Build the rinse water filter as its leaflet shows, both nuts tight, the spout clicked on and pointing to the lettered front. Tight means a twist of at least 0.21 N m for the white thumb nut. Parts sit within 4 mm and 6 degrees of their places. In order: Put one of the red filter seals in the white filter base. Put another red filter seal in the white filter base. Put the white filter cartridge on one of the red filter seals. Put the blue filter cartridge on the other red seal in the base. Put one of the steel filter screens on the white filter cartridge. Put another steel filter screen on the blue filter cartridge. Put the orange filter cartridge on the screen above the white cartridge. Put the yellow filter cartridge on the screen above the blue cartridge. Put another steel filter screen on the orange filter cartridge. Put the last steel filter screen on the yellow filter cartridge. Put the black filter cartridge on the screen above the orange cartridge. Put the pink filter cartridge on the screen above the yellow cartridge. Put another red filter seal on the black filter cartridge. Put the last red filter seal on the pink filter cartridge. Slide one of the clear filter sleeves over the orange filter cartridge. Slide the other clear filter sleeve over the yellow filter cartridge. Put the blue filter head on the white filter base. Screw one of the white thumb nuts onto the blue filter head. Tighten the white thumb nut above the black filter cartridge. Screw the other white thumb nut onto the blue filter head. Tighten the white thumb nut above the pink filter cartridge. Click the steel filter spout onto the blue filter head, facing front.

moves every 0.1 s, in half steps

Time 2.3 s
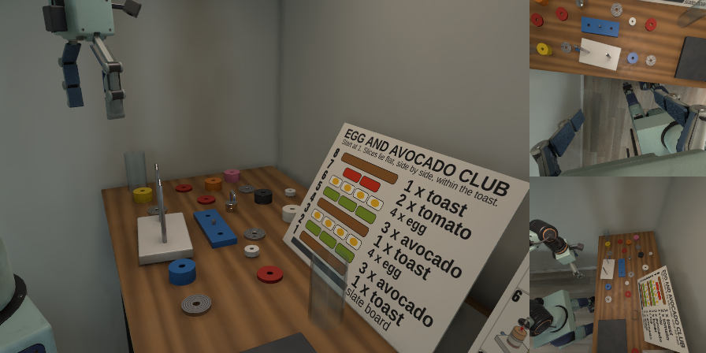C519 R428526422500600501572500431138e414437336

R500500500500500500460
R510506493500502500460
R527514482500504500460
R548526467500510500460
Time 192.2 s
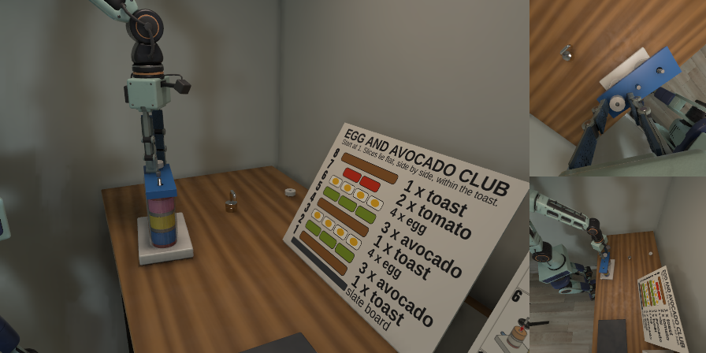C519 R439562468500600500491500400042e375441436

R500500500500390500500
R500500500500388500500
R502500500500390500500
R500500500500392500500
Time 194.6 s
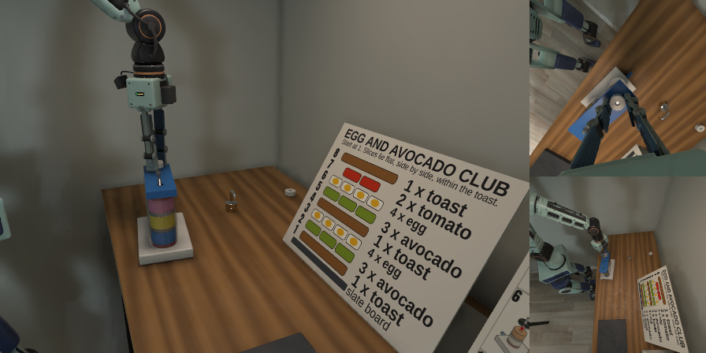C519 R439562469500600500522500598030e378441431

R500500498500548500500
R500500498500574500500
R500500498500594500500
R500500498500602500500
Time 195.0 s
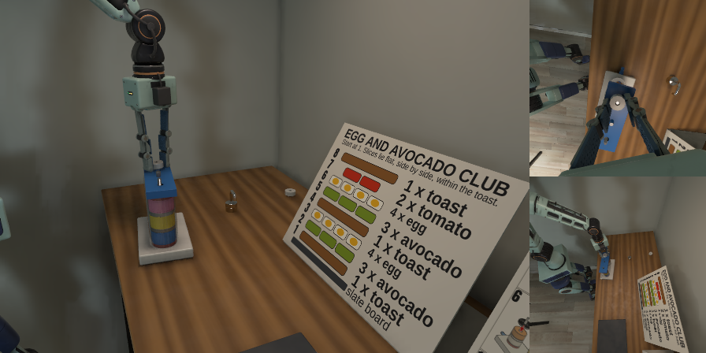C519 R439562469500600500574500568030e377441432

R500500500500604500500
R500500500498604500500
R500500500498604500500
R502500500498604500500
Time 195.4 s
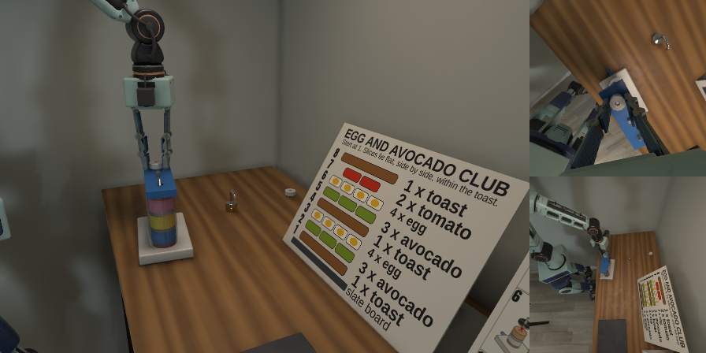C519 R439562468500600500600500495030e376441433

R502500500500606500500
R502500500500604500500
R502500500500604500500
R502500500500606500500
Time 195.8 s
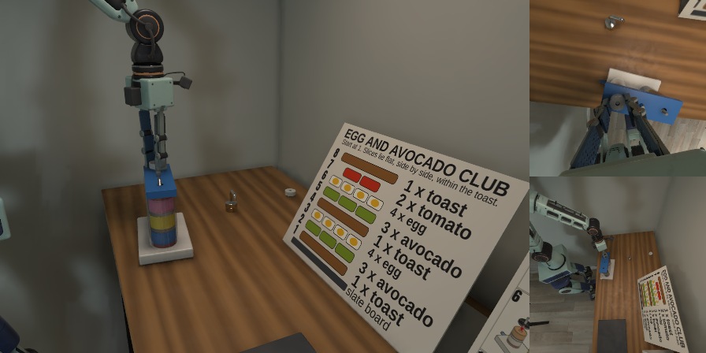C519 R439562469500600500573500432030e375441435

R504500500498604500500
R504500500498604500500
R504500500498604498500
R504500498498604498500
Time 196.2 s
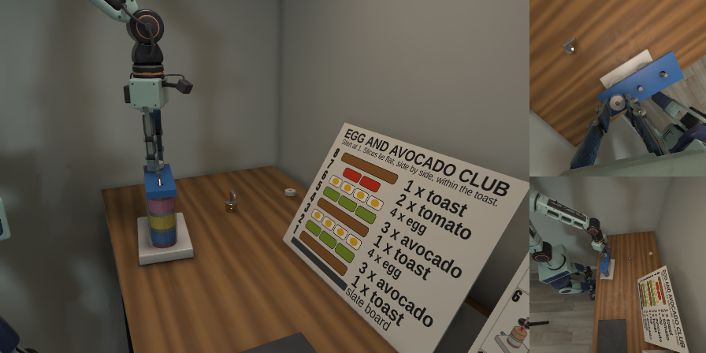C519 R439562469500600500492500400030e375441436

R504500498498604498500
R504500498498604500500
R504500498498604500500
R504500498498592500500
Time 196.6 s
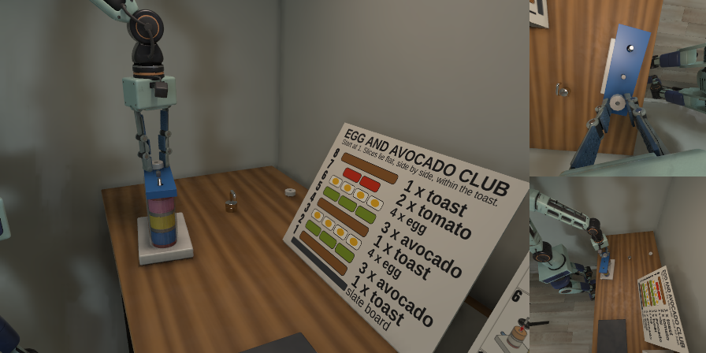C519 R439562469499600501431500428030e374441438

R504500498498582498500
R502500498498570498500
R502500498498558500500
R502500498500544500500
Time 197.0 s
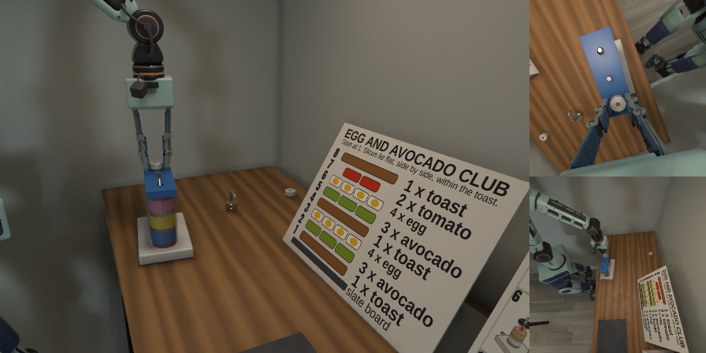C519 R439562469500600500404500473031e373441439

R502500500500530500500
R502500500500516500500
R502500502500506500500
hold
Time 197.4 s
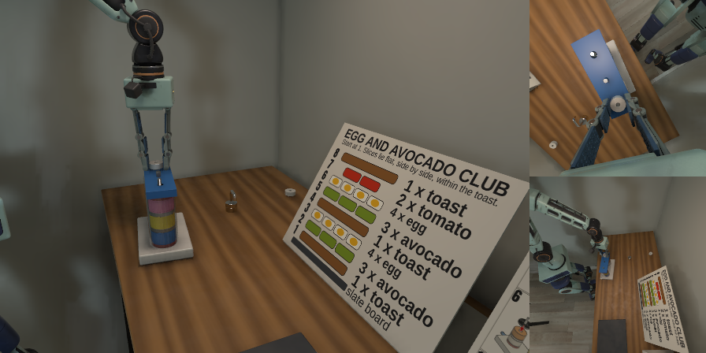C519 R439562468500600500401500487030e373441439

hold
R502500502500518500500
R500500502500536500500
R502500500500536500500
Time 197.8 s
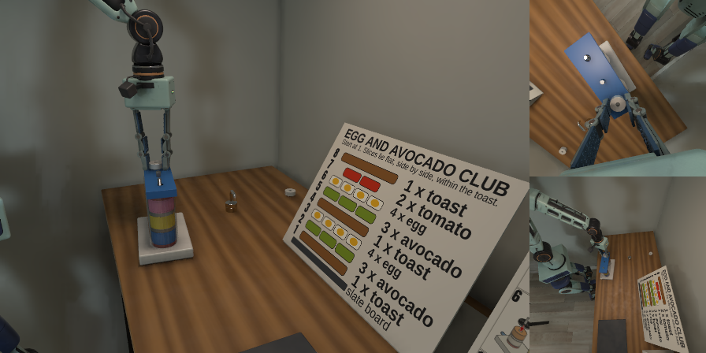C519 R439562469500600500400500503031e373441439

R502500500500528500500
R502500500500516500500
R502500500500506500500
hold
hold
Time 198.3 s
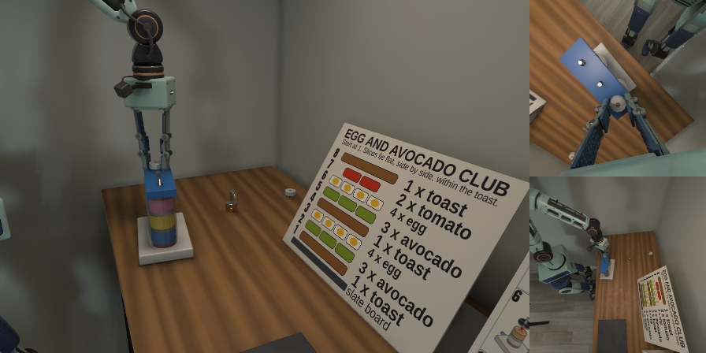C519 R439562468500600500401500512030e373441440

R502500500500502500519
hold
hold
hold
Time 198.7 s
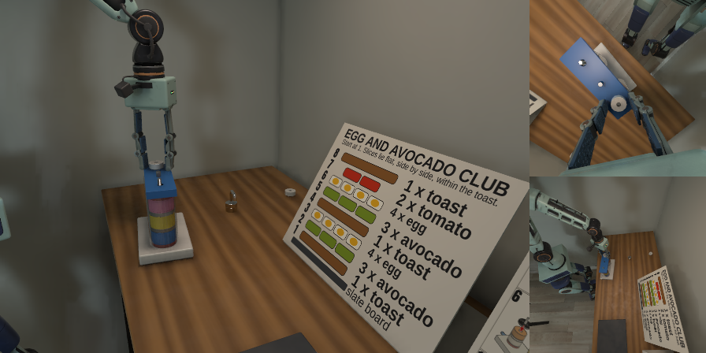C519 R440562468500600500401500513049e373441440

hold
hold
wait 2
R506482506500496500500
R515466511500490500500
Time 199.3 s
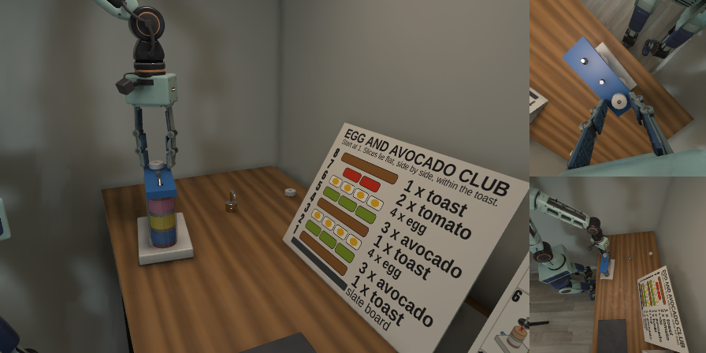C519 R440559469500600500401500511049e373441440

R530464522500478500500
R546470531500464500500e529510514
R555484536500454500500
R555502534500448500500
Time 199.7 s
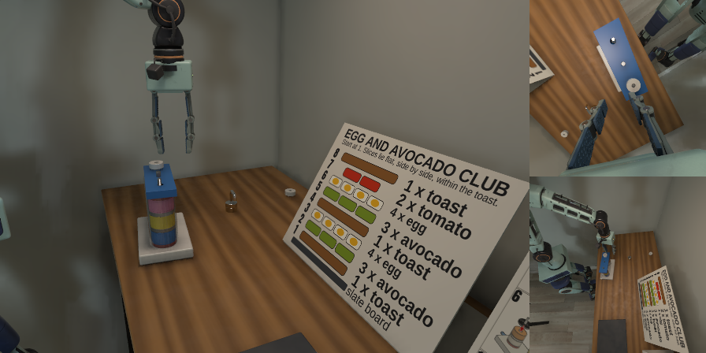C519 R449554475500600500401500487049e378443442

R551526534500446500500
R548546533500446500500
R551564534502444500500
R553576536502446498500
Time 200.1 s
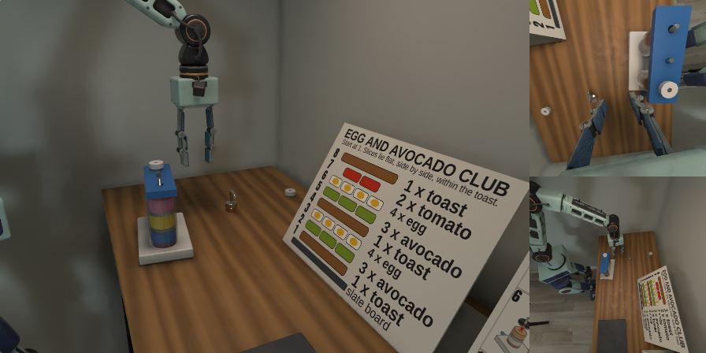C519 R461565484499600499418499443049e391450450

R548574533502454498500
R542564529502464498500
R534548522502478498500
R523534514502486498500
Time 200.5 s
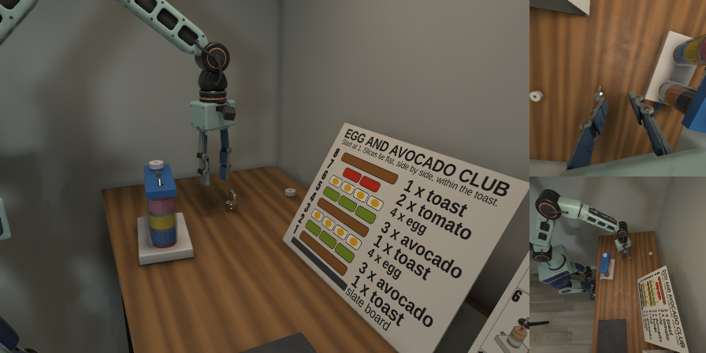C519 R470578489499600500434499425049e403461457

R511516507
hold
hold
B501500500
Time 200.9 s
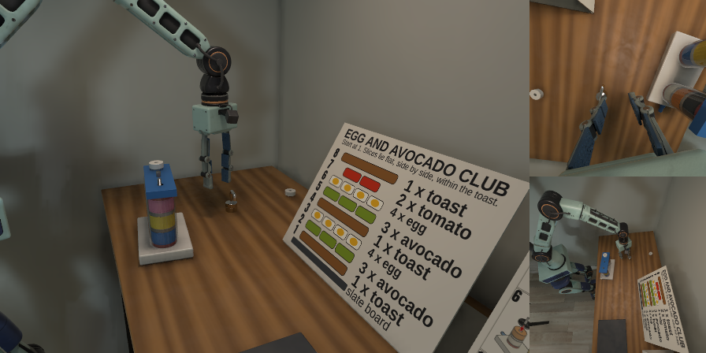C519 R471580490500600500435500424049e404462457

B510499500
B525497500
B539496500
B545495500
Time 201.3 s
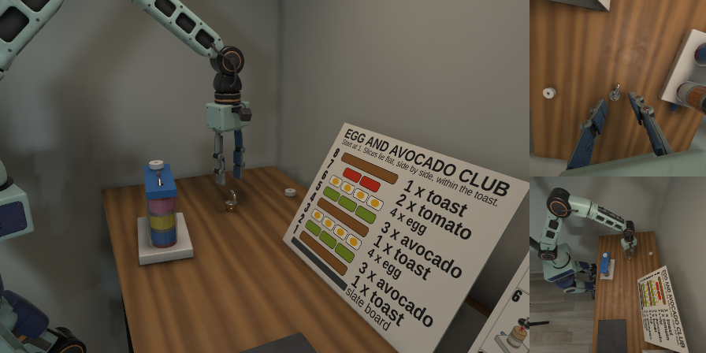C519 R480580498500600501435501424049e411462463

B542495501
B532496501
B515498500
hold
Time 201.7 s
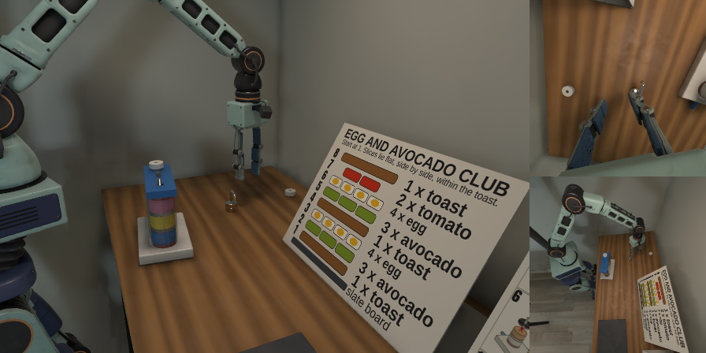C519 R489580506500600500435500424049e422462473

hold
hold
hold
hold
hold
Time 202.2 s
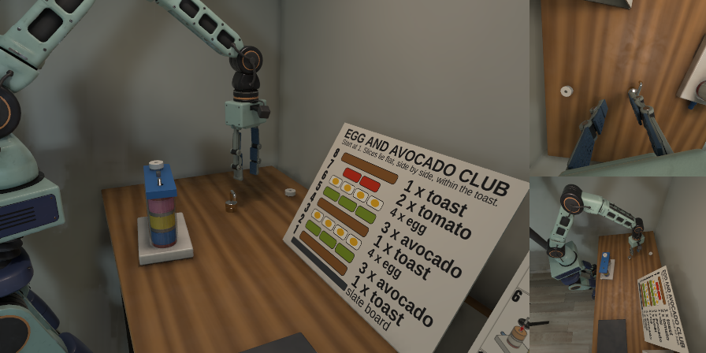C519 R488580505500600500435500424049e422462472

R517502511500490500500
R534506524500478500500
R544510531500466500500
R553512536500454500500
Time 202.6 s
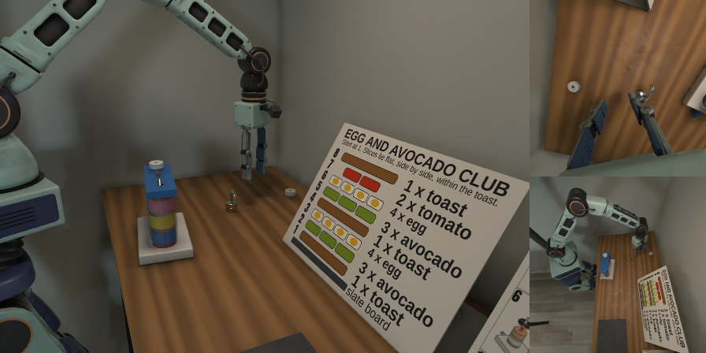C519 R495581509500600500447500415049e427467474

R555512536500446500500
R555516538500442500500
R553520538502442500500
R555526538502442500500
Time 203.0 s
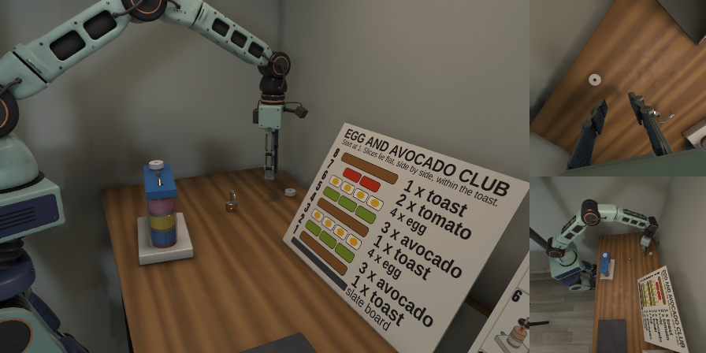C519 R506584518499600500488500401049e437480476

R557530538502446498500
R555534536500452498500
R544532533500464498500
R534528524502478498500
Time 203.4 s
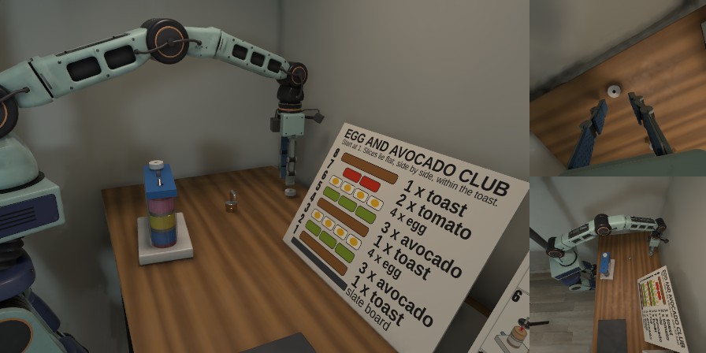C519 R517590524499600499521499402049e445501480

R517514513502490498500
R506506504
hold
hold
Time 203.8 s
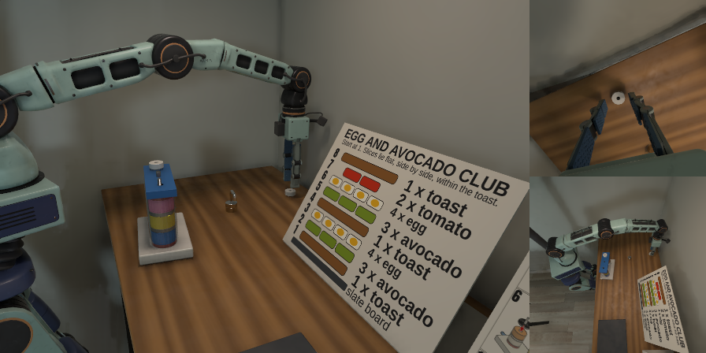C519 R520593527500600500528500404049e447507481

R500520500
R498540498
R498544498
R500530500
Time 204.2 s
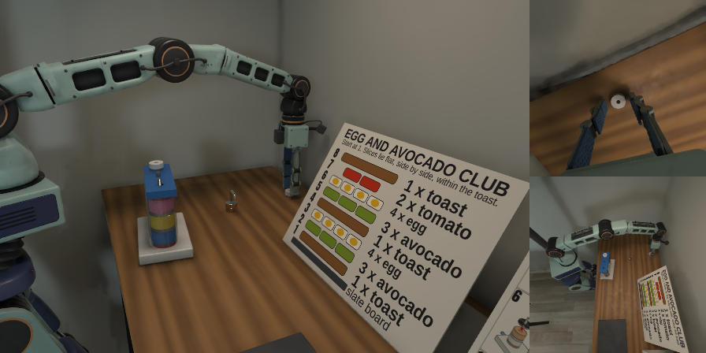C519 R520600527500600500528500404049e447509481

R500516500
hold
hold
R500500500
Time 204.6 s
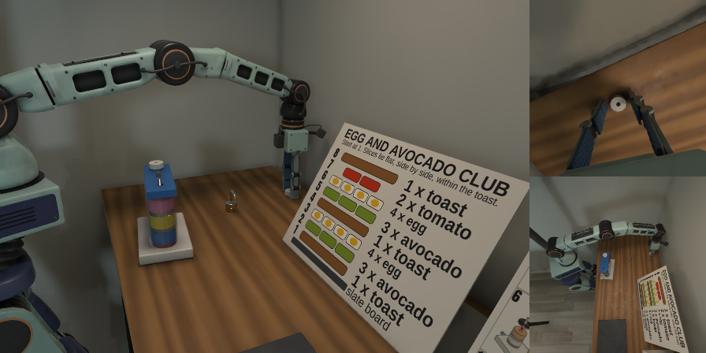C519 R520602527500600500528500404049e447510481

R500500500500498500469
hold
R500500500
hold
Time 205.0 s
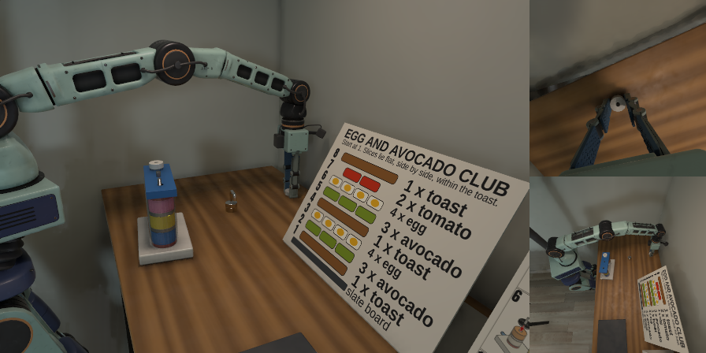C519 R520602527500600500529500404031e447510481

hold
hold
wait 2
R494482494
R487462485500496500500
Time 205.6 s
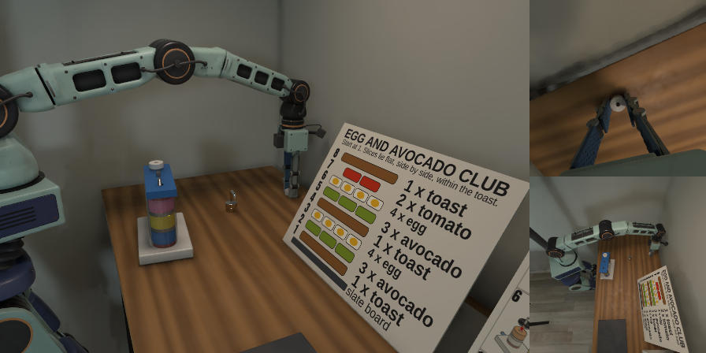C519 R519601526500600500529500404030e447508481

R472440466500490500500
R456434451500486502500
R443426438500480502500
R437426428500474502500
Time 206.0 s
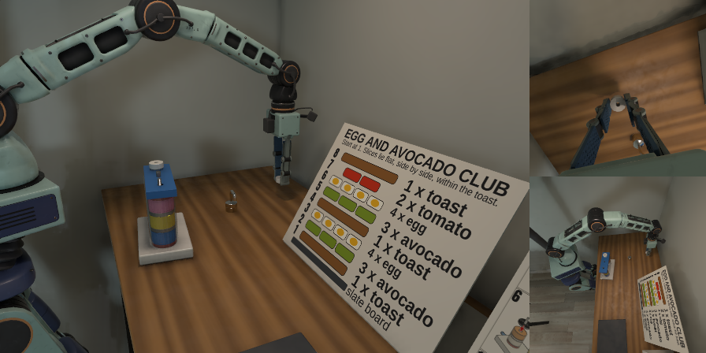C519 R511587517501600501539500408030e441483473

R430436423498466502500
R426446417498462502500
R424454415498458504500
R424458417498454504500
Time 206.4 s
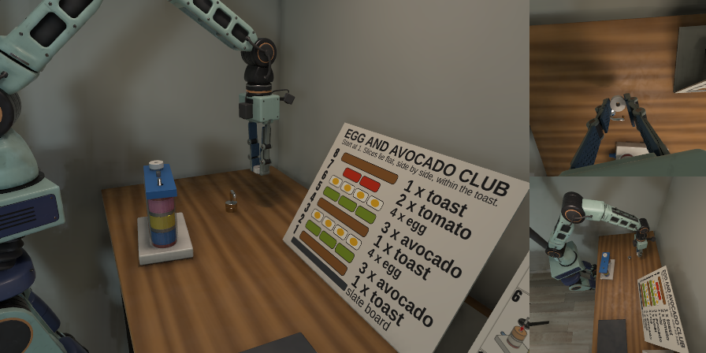C519 R495574499501600501563500422030e428461460

R424458415498452504500
R426458415498452504500
R426458413498450502500
R426458415500452502500
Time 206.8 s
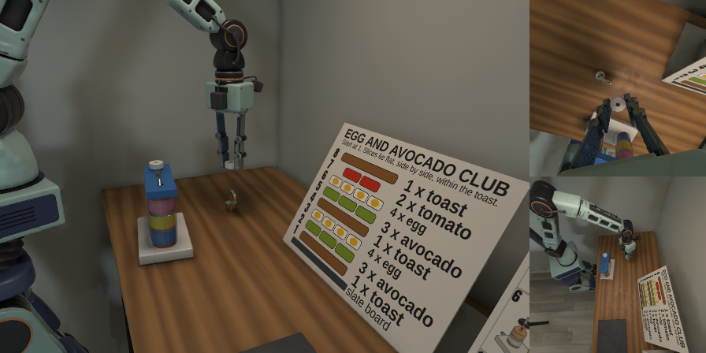C519 R479565480501600500587499451030e411447446

R424458415500454504500
R424458417498456504500
R426458417498458502500
R426458419498462502500
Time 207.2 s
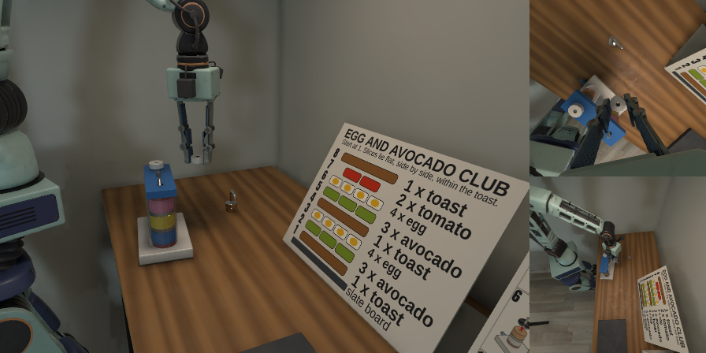C519 R464556463501600501598499479030e389439439

R432462425498470502500
R441466432500476504500
R456474449500482504500
R472482466498488502500
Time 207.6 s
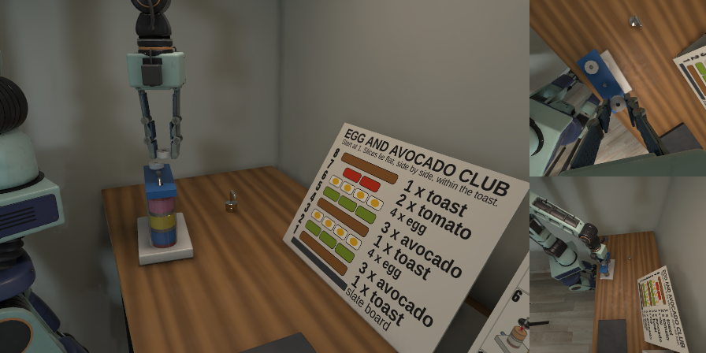C519 R449548446501600501600499502030e371437437

R487490485
R496496494
hold
hold
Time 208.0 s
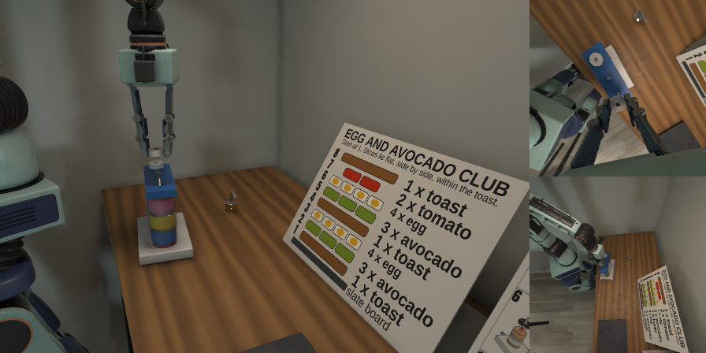C519 R447547444500600500600500504030e369437437

R502512498
R502526496
R500536496
R500538498
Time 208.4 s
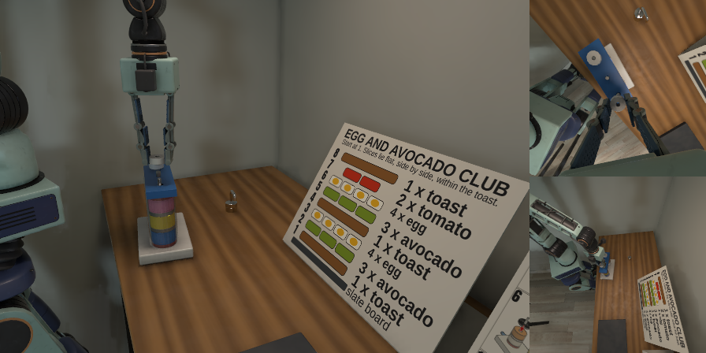C519 R447552443499600500600501504030e372437437

R500532500
R500524500
R500516500
R500514500
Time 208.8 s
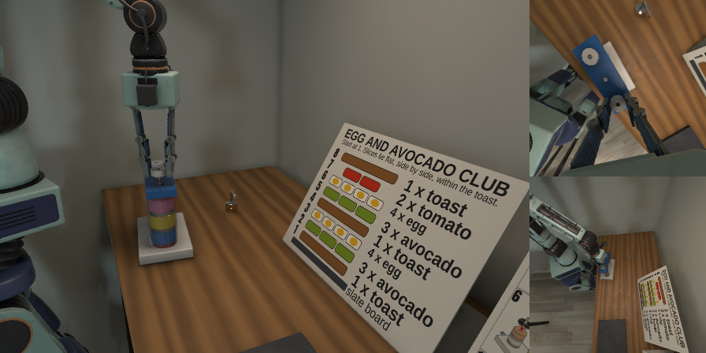C519 R447557443500600500600500504030e375437437

R500512500
R500510500
R500512500
R500514500
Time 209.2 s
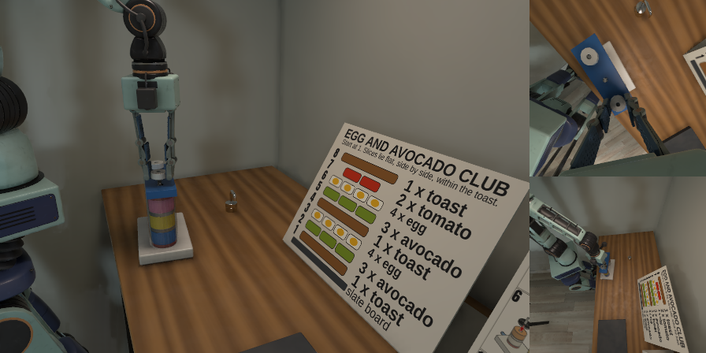C519 R447559444500600500600500504030e376437437

hold
R500506498
hold
hold
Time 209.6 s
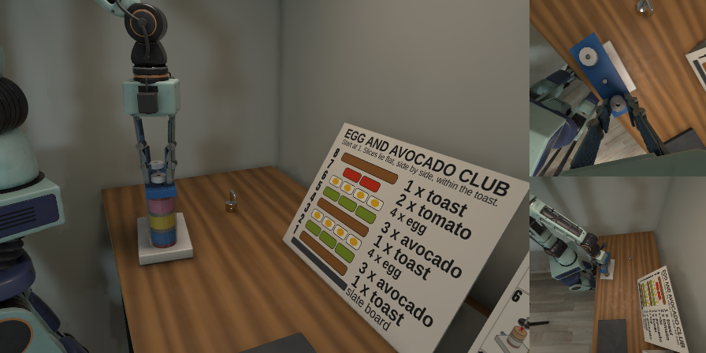C519 R447561444500600500600500504030e378437437

R500500498500544500500
R502500498500588500500
R502500498500602500500
R502500498500606500500
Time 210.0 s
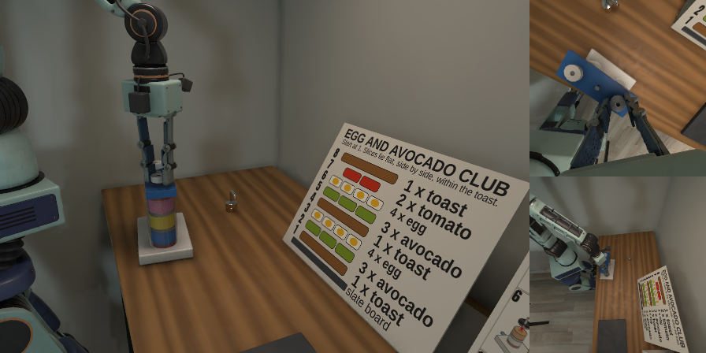C519 R447561444500600500589500454030e378437437

R500500498498606500500
R500500498498604500500
R500500496498606500500
R500500498498604500500
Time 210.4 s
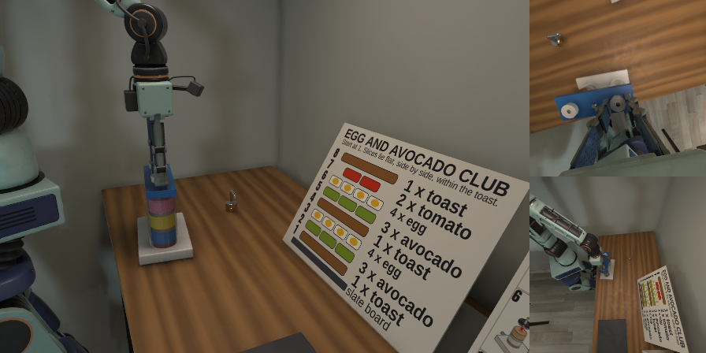C519 R448561444500600500538500408030e378437437

R500500498498604500500
R500500498498604500500
R500500498498604500500
R500500498498606500500
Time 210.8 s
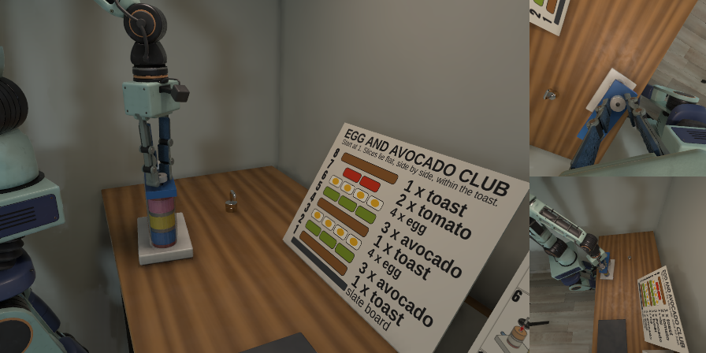C519 R447561443500600500452501412030e377437437

R500500498498604500500
R500500498498604500500
R500500498498604500500
R500500498498604502500
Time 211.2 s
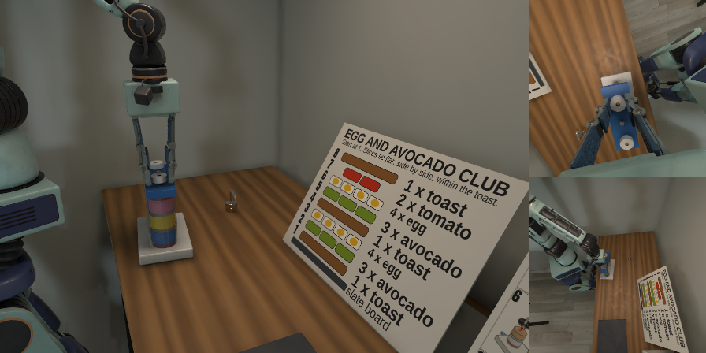C519 R447561443501600500404501473030e377437437

R500500498500602502500
R500500498500604500500
R500500500498606500500
R500500500498606500500
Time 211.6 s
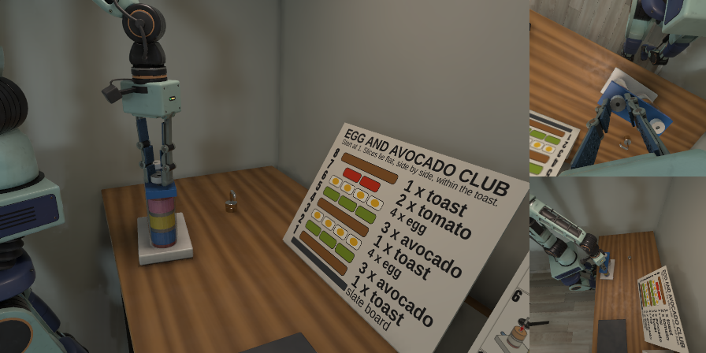C519 R447561443501600500409500541030e377437437

R500500500500604500500
R500500498500596500500
R500500498500560500500
hold
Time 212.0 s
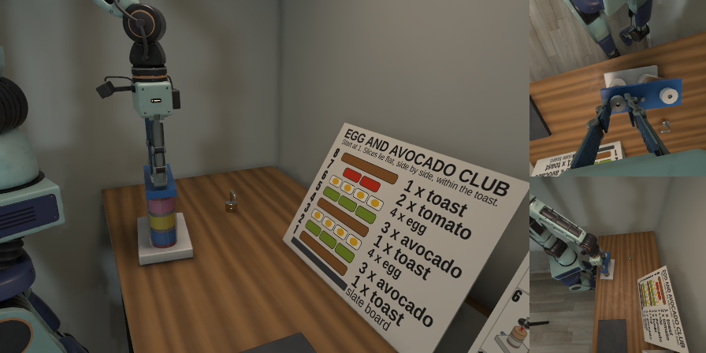C519 R447561443500600500461500592030e377437437

hold
R502500498500500500500
hold
hold
R500500500500500500500
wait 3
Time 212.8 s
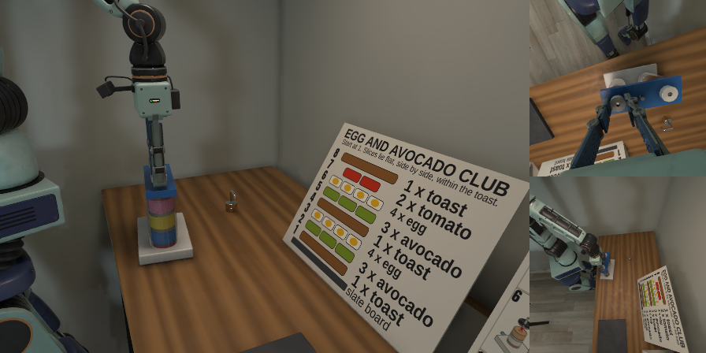C519 R447561443500600500463500593030e377437437

R500500500500500500514
R500500500500500500512
hold
hold
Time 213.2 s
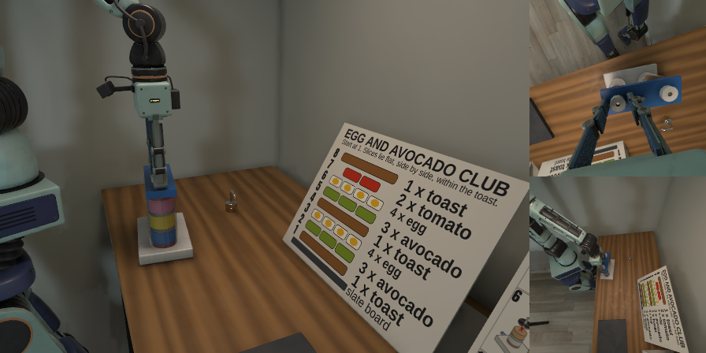C519 R447561443500600500463500593042e377437437

R500500500500498500500
R500500498500480500500
R500500498500458500500
R500500498500430500500
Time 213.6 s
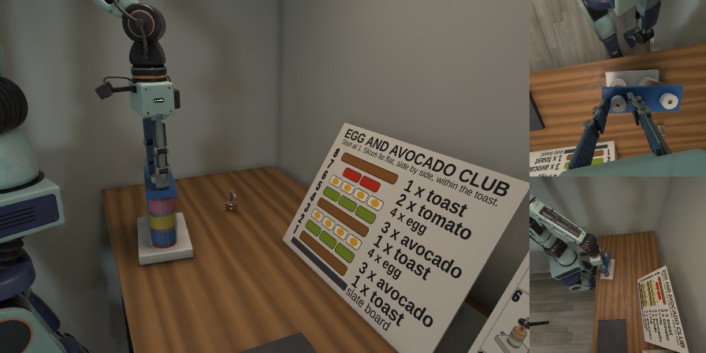C519 R447561443500600500443500582042e377437437

R500500500500404500500
R500500500500394500500
R500500500500388500500
R500500500500390500500
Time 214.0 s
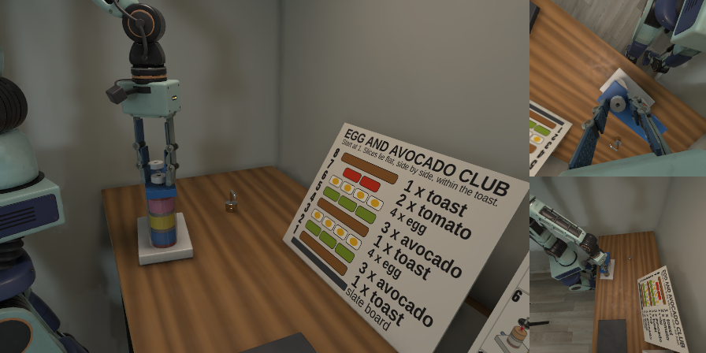C519 R447561443501600500401501514042e377437437

R500500500502390500500
R500500500502392502500
R500500500500388500500
R502502500500388500500
